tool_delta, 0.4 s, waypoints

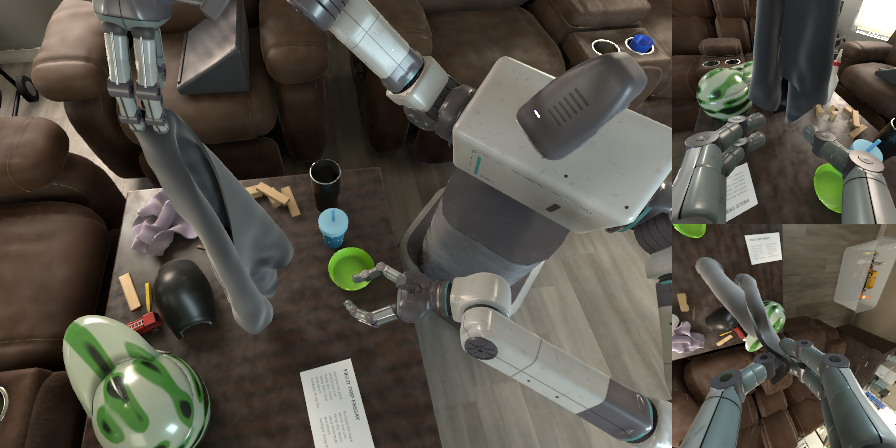R -199 292 293, -16 87 -47, 15 -45 -88, 0, tips 0 -7 146, 12 3 147, -12 5 147. L 42 702 236, -89 42 20, 22 0 97, 40, tips 0 29 146, 12 -28 147, -12 -28 147. Camera 1060, 0 87 49, 100 0 0

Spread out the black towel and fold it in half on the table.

R500500500500500500500t500531479i500475485m500475485 L500500500500500500501t500500500i500500500m500500500
